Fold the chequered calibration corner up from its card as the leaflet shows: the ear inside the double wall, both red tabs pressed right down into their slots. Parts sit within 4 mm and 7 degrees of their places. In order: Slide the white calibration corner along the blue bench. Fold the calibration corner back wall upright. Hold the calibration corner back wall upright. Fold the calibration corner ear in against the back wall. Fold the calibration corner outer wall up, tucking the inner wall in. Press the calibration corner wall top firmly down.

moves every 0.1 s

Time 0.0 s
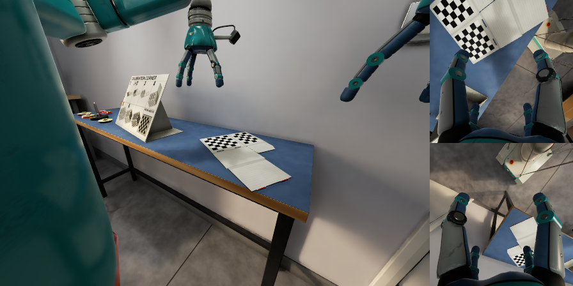C525 R560508286500600500437500578126t500427623i572500623m500572623r428500623e592474224 L494504360500600500563500422126t500573623i573500623m500427623r427500623e425472348 E550523

R499499499 L499499499
L499498499 B501500504
B504500513
R500498500 B509500527
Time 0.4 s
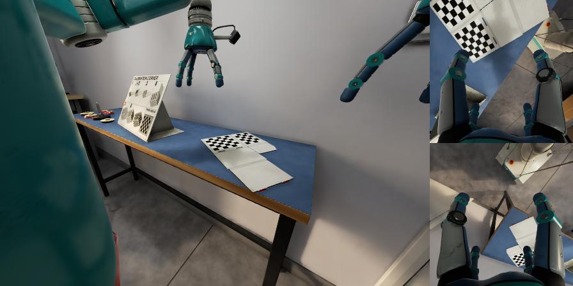C525 R560508286500600500437500578126t500427623i572500623m500572623r428500623e591475223 L494504360500600500563500422126t500573623i573500623m500427623r427500623e426472348 E550523

L498499500 B513501540
R499499501 B517502551
R499499501 B520504559
B523506563
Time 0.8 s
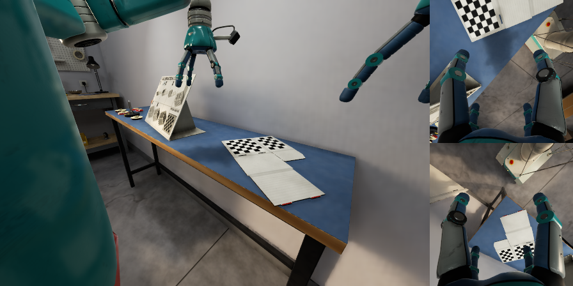C525 R560508287500600500437500578126t500427623i572500623m500572623r428500623e591475220 L493504360500600500563500422126t500573623i573500623m500427623r427500623e428472349 E550523

B524508561
L499499501 B525511554
B525513554
B525515553
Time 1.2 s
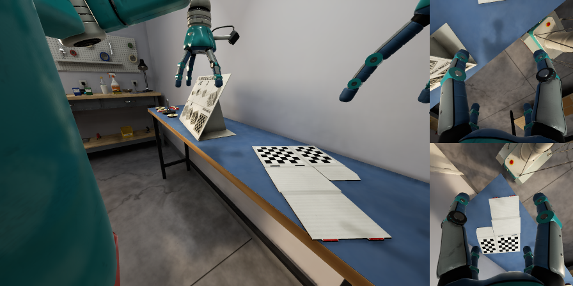C525 R560508287500600500437500578126t500427623i572500623m500572623r428500623e590475221 L493505360500600500563500422126t500573623i573500623m500427623r427500623e427472349 E550523

B523517548
B520519539
L500498499 B518521530
L500498499 B515523519
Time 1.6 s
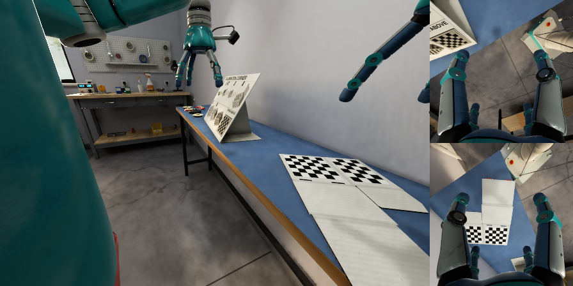C525 R560508287500600500437500578126t500427623i572500623m500572623r428500623e591475223 L493505360500600500563500422126t500573623i573500623m500427623r427500623e426472348 E550523

B512524508
L500498499 B508525497
hold
hold
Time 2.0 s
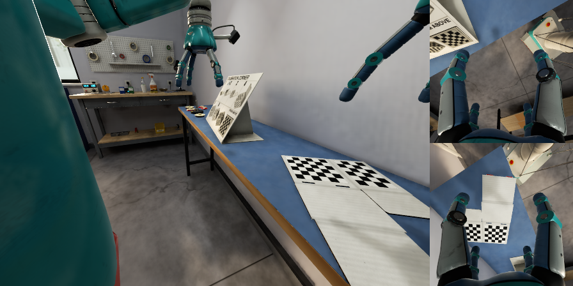C525 R560508286500600500437500578126t500427623i572500623m500572623r428500623e591474225 L493504360500600500563500422126t500573623i573500623m500427623r427500623e425472347 E550523

hold
hold
hold
B500500500 E498501
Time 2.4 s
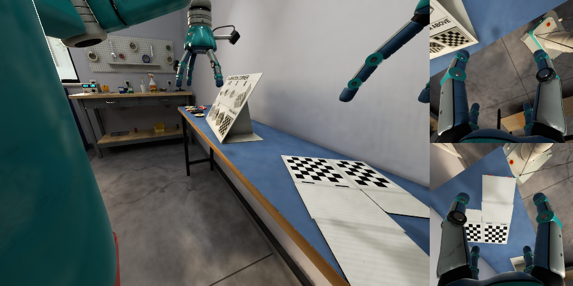C525 R560508286500600500437500578126t500427623i572500623m500572623r428500623e591474224 L493504360500600500563500422126t500573623i573500623m500427623r427500623e425472348 E550523

E482505
E453512
E419520
R503500501 L503500501 E390528
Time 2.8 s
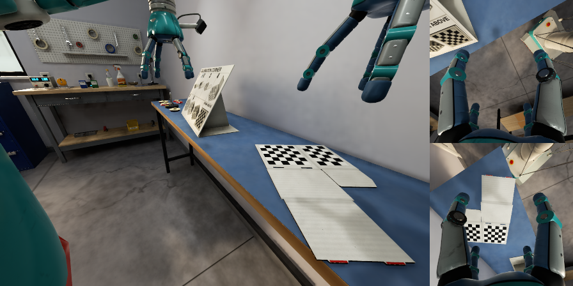C528 R546507298500600500422500562126t500427623i572500623m500572623r428500623e589473243 L465503355500600500578500438126t500573623i573500623m500427623r427500623e400471328 E538527

R501498499 E374532
E374532
R498498498 E391528
L499499499 E424520
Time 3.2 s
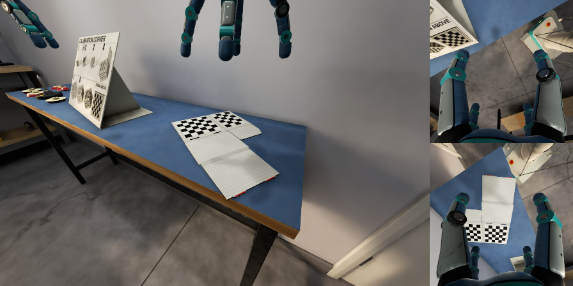C535 R504503311500600500401500516126t500427623i572500623m500572623r428500623e569470285 L406500321500600500599500484126t500573623i573500623m500427623r427500623e363467267 E509534

hold
hold
hold
hold
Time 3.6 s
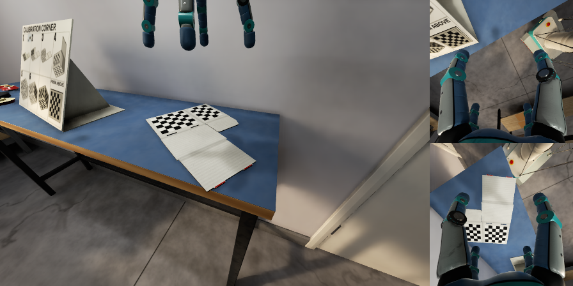C537 R496503311500600500400500507126t500427623i572500623m500572623r428500623e563469291 L397499312500600500600500493126t500573623i573500623m500427623r427500623e359467253 E503536

hold
hold
hold
R511503501501496502500t500505500i495500500m500495500r505500500e517497501 L516507509e506501513
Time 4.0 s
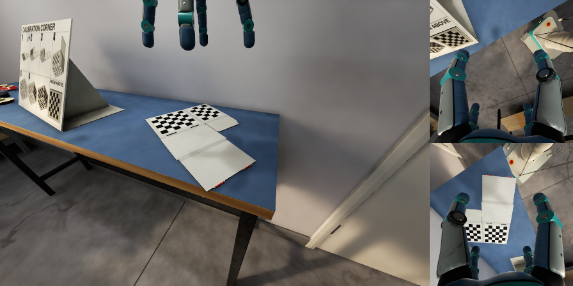C537 R496503311500600500400500506126t500428623i572500623m500572623r428500623e563469291 L397500312500600500600500494126t500573623i573500623m500427623r427500623e359467253 E503536

R523508503501491504500e534494501 L533516519500501500500e514503528
R530511506501489505500t500504500i496500500m500496500r504500500e540496500 L542518524500502500500e518510536
R528511505501489505500t500503500i496500500m500496500r504500500e537503498 L541518524e521515537
R525510503501489505500t500503500i496500500m500496500r504500500 L538519521501501500500e523516534
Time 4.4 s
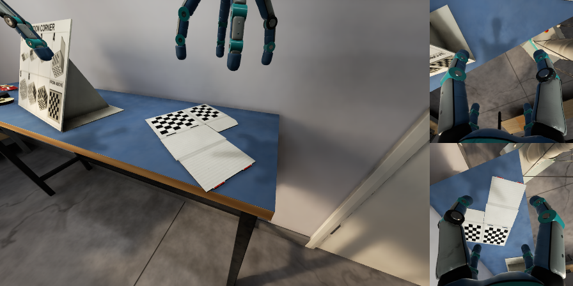C537 R508508313493600501401493490118t500434623i565500624m500565624r435500624e578468291 L414509322500600499600500492126t500573623i573500623m500427623r427500623e367470267 E503536

R526510503501489505500t500503500 L539519520501502500500e524510531
R528510504502490505500t500501500i501500500m500501500r499500500 L540518521e526507530
R528510503502490505500t500507502i488500502m500488502r512500502 L540518522e529510530
R527511504501489505500t500501500i499500500m500499500r501500500 L539519522500501500500
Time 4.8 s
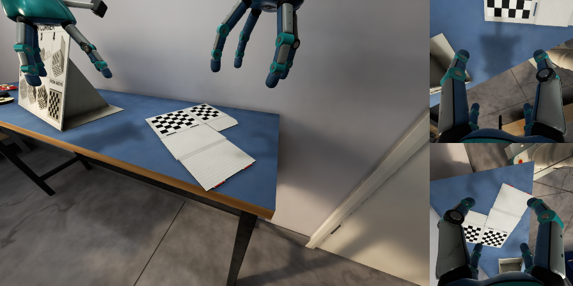C537 R519513314485599502404486474107t500439624i559500625m500559625r441500625e592474288 L431517331500600500599500490126t500573623i573500623m500427623r427500623e378475280 E503536

R526509505501489505500t500508501i487500501m500487501r513500501 L538518522501502500500
R527510504501490505500t500498499i504500499m500504499r496500499 L538518522501502500500
R527511504501490505500 L538517522501502499500
R527511505501489505500i507500498m500507498r493500498 L538517522
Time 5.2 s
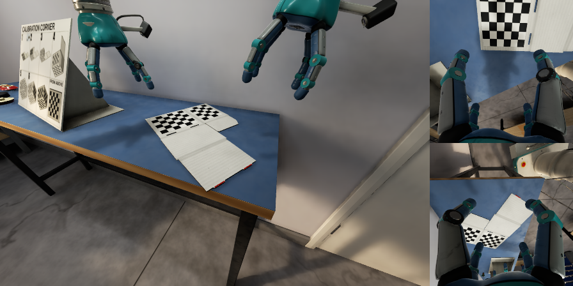C537 R531518317477597500411479459109t500438624i560500624m500560624r440500624e604479283 L448525341500600500599500487126t500573623i573500623m500427623r427500623e393480290 E503536

R526511505502489505500e522516486 L538517522500501500500
R526511504502490504500 L538517522500502500500
R526511503502490505500i501500500m500501500r499500500 L538519521501502500500
R525510503501490505500 L533524518
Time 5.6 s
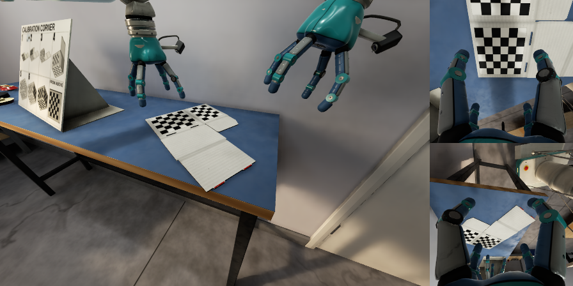C537 R540523318471596499419475447112t500437624i562500623m500562623r438500623e613485277 L462533349500600499599500485126t500573623i573500623m500427623r427500623e412483297 E503536

R524510503501490504500 L527530514501501500500
R520508503501492503500 L515532508
R516506502501494503500 L506529502
R509502501 L500517499
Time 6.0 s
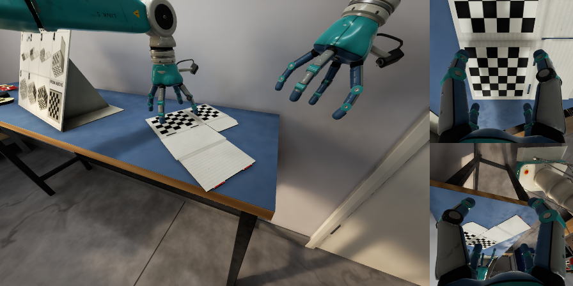C537 R550527320465594497428471437112t500437624i563500623m500563623r437500623e619488272 L470547353500600500599500484126t500573623i573500623m500427623r427500623e423489298 E503536

L500505499
R501499499500500500500
hold
R500499499
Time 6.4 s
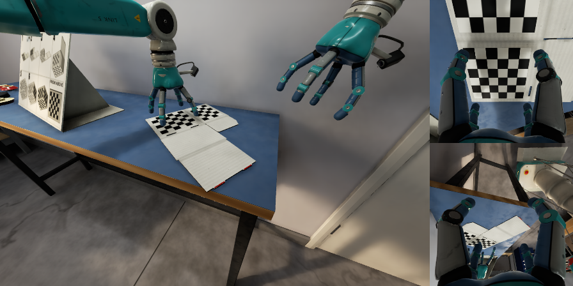C537 R550527320465594496428471437112t500437624i563500623m500563623r437500623e620488271 L470548353500600500599500484126t500573623i573500623m500427623r427500623e423490298 E503536

hold
hold
R499497499 L499497499
R499497498 L499496498
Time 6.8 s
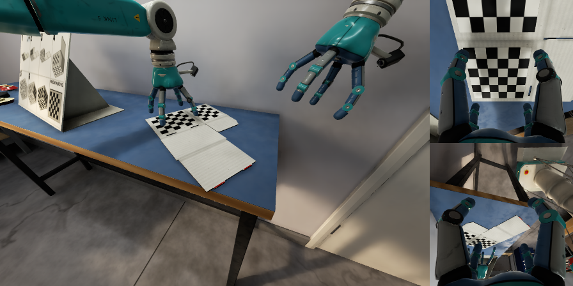C537 R550527320465594496428471437112t500437624i563500623m500563623r437500623e619488271 L470548353500600500599500484126t500573623i573500623m500427623r427500623e423489298 E503536

hold
hold
hold
L500502499
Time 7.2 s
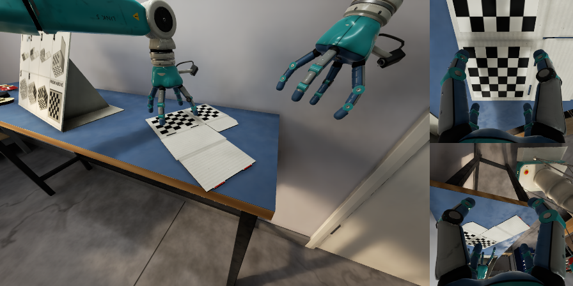C537 R550527320465594496428471437112t500437624i563500623m500563623r437500623e619488271 L470548353500600500599500484126t500573623i573500623m500427623r427500623e423489298 E503536

L500508499
L500513499
L500514500
L500511499
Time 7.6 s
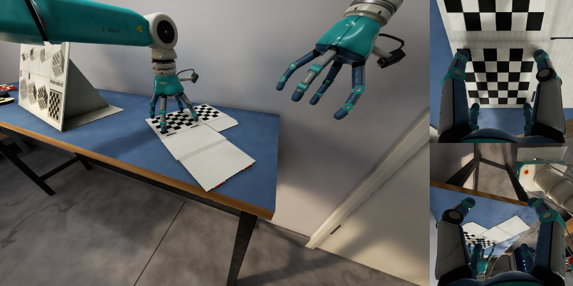C537 R550527320465594496428471437112t500437624i563500623m500563623r437500623e619488271 L470553353500600500599500484126t500573623i573500623m500427623r427500623e424492297 E503536

L500506499
R500498499 L499503499
L499502499
hold
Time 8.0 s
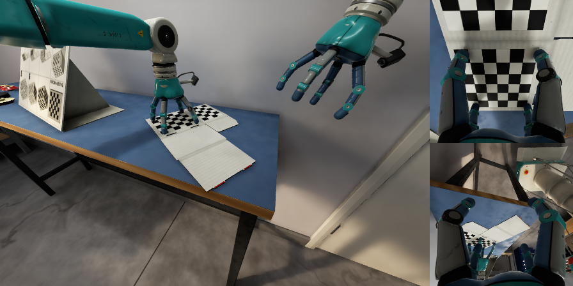C537 R550527320465594496428471437112t500437624i563500623m500563623r437500623e619488272 L470555353500600500599500484126t500573623i573500623m500427623r427500623e424493297 E503536

hold
L502502497500498500500
L505502493500496500500
L509501489500494500500
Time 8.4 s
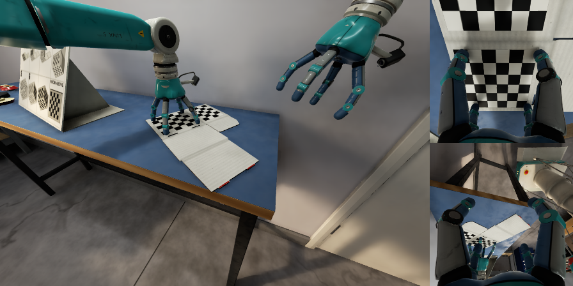C537 R550527320465594497428471437112t500437624i563500623m500563623r437500623e620488272 L471555352500600500599500488126t500573623i573500623m500426623r427500623e424493297 E503536

L512501486500492500500
L515501484500491500500
L517501482499490500500m500502501r501500501
L519501480499489500500
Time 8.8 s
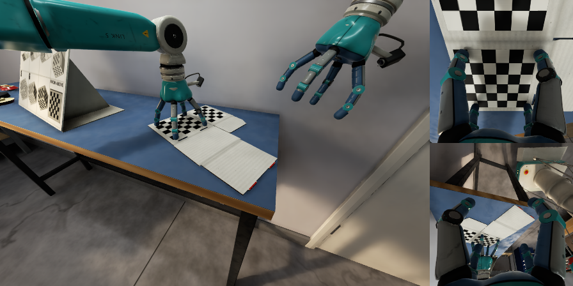C537 R550527320465594496428471437112t500437624i563500623m500563623r437500623e620488272 L477554345500600500600500501126t500573623i573500623m500426623r427500623e424494297 E503536

L520501479500488500500i499500501r502500501
L520502478500487500500m500502501
L521502477500486500500
L522501476500486500500i498500500r501500500
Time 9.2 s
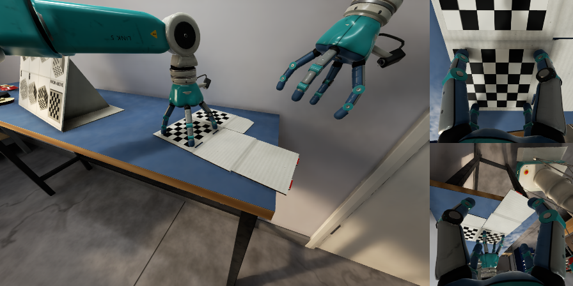C537 R550527320465594497428471437112t500437624i563500623m500563623r437500623e620488272 L486555337500600500598500520126t500573623i574500623m500427623r428500623e425496296 E503536

L523502475500486500500
L522502476500486500500m500503501
L522501476500486500500i498500501
L522501477500487500500i498500501
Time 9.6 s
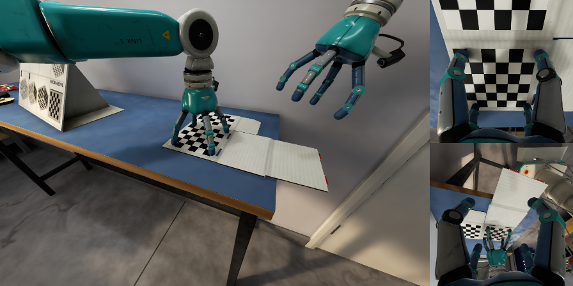C537 R550527320465594496428471437112t500437624i563500623m500563623r437500623e620488272 L495555327500600500592500539126t500573623i573500623m500427623r427500623e429498296 E503536

L521501477500487500500
L520501478500487500500
L519501479499488500500
L517501481499489500500t500499500
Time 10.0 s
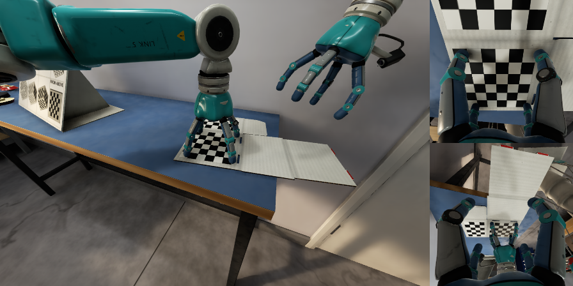C537 R550527320465594496428471437112t500437624i563500623m500563623r437500623e620488272 L503555319500600500584500555126t500573623i573500623m500427623r428500623e434500295 E503536

L516501482500490500500i497500501
L513501485500492500500t500499501
L512501487500493500500
L508501490500495500500
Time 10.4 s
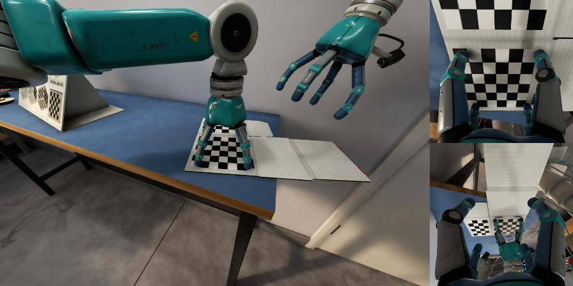C537 R550527320465594496428471437112t500437624i563500623m500563623r437500623e620488272 L507555314500600500578500563126t500573623i573500623m500427623r428500623e438502294 E503536

L504501494
L501501497
hold
hold
